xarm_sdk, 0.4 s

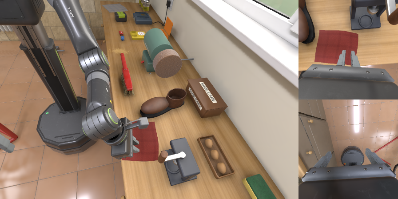R 599 47 1011, 0 0 -100, 0 -100 0, 110. L 639 451 938, 2 45 -89, 99 -16 -5, 16. Camera 824 392 1436, -59 25 -77, 25 96 12
right.set_servo_cartesian([598.8, 46.9, 1011.5, 179.9, 0.2, 0.0])
right.set_gripper_position(850)
left.set_servo_cartesian([638.8, 451.1, 937.7, -176.6, -26.3, 79.2])
left.set_gripper_position(126)

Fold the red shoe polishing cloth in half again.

right.set_servo_cartesian([598.3, 47.3, 1011.6, 179.9, 0.1, 0.0])
left.set_servo_cartesian([663.2, 419.9, 925.1, -175.5, -25.1, 78.8])
